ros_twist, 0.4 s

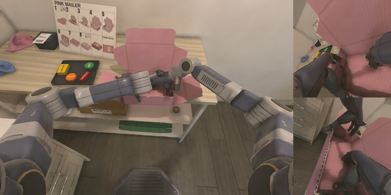R 547 -65 16, 1 0 -100, 35 94 1, 78, tips 15 0 124, 21 93 125, 4 92 124, -13 94 121, -28 95 107. L 523 75 62, 10 6 -99, -86 -50 -11, 96, tips 13 37 105, 21 -108 123, 5 -114 124, -13 -107 121, -31 -124 85. Base. Head 0 55. Camera 100 0 596, 57 0 -82, 0 -100 0

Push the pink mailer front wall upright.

right_twist: {linear: {x: 0.000, y: 0.000, z: 0.000}, angular: {x: 0.00, y: 0.00, z: 0.00}}
right_gripper: {position: 0.076}
right_thumb: {thumb_x: 0.000, thumb_y: 0.000, thumb_z: 0.000}
right_index: {index_x: 0.000, index_y: 0.000, index_z: 0.000}
right_middle: {middle_x: 0.000, middle_y: 0.000, middle_z: 0.000}
right_ring: {ring_x: 0.000, ring_y: 0.000, ring_z: 0.000}
right_little: {little_x: 0.000, little_y: 0.000, little_z: 0.000}
left_twist: {linear: {x: 0.001, y: -0.001, z: -0.004}, angular: {x: -0.04, y: 0.08, z: -0.01}}
left_gripper: {position: 0.096}
left_thumb: {thumb_x: 0.002, thumb_y: 0.001, thumb_z: 0.001}
left_index: {index_x: -0.001, index_y: 0.001, index_z: 0.001}
left_middle: {middle_x: 0.003, middle_y: 0.003, middle_z: 0.001}
left_ring: {ring_x: 0.000, ring_y: 0.000, ring_z: 0.000}
left_little: {little_x: 0.000, little_y: 0.000, little_z: 0.000}
cmd_vel: {linear: {x: 0.000, y: 0.000}, angular: {z: 0.000}}
head: {pan: 0.00, tilt: 0.00}
